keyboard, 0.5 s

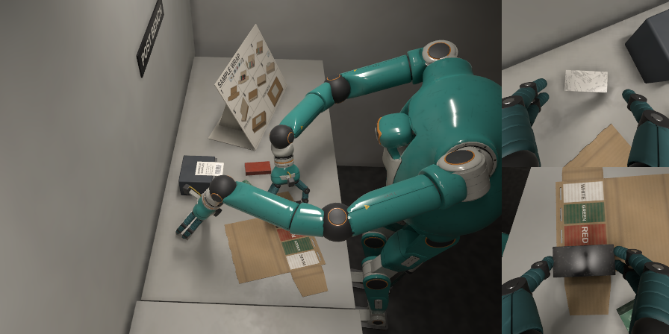R 129 1082 802, 13 88 -45, -97 1 -25, 86, tips 0 -54 145, 12 49 146, -12 49 147. L -159 1066 752, -41 88 23, 49 0 87, 112, tips 0 65 146, 12 -64 146, -12 -64 147. Base. Camera 1141, 1 74 67, 100 -1 0

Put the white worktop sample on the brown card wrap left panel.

R> a1 f31 s4 x15 thumb 0 -2 1 L> a20 f47 w13 x10 thumb 0 -5 0 index 0 5 0 middle 0 5 0
